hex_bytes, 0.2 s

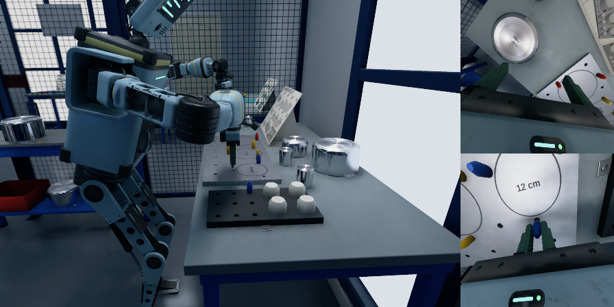R 5 344 872, 1 100 0, 4 0 -100, 16. L -29 218 1482, 13 99 11, 61 0 -79, 110. Base. Camera 406, 0 34 94, 100 1 0

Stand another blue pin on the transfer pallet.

7FE7FF894800800800FF0800800800800800800000800800800
